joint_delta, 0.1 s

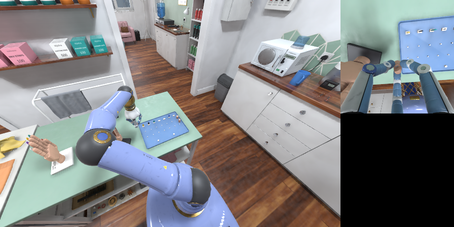R joints -60 57 -77 94 57 76 99, 536 118 138, 1 0 -100, -57 -82 0, 14, tips 0 -14 146, 13 8 147, -13 7 147. Torso joints 526. Base. Camera 13 117 731, 62 -30 -72, -43 -90 0

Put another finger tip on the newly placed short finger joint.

R489465508482461507367486t500509496i488492493m512494494
